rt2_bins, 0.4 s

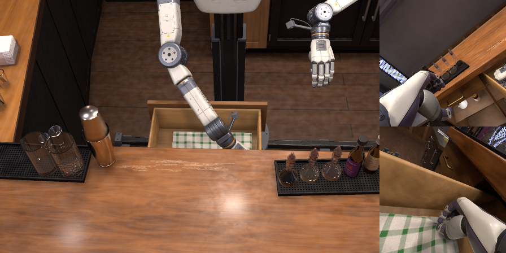R 605 78 866, -5 6 -100, 49 87 3, 0, tips 15 37 125, 21 51 122, 6 44 74, -10 40 66, -21 39 59. L 463 311 1203, 34 1 -94, -94 -1 -34, 52, tips 15 -13 124, 21 -81 125, 4 -81 126, -13 -81 122, -28 -82 109. Base. Camera 1639 40 2453, -61 -10 -79, -7 100 -7

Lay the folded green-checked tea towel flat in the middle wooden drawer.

0 133 127 128 128 122 128 255 128 128 128 128 128 128 128 128 128 128 128 128 128 128 128 128 128 128 128 128 128 116 128 128 128 128 128 128 128 128 128 128 128 128 128 128 128 128 128 128
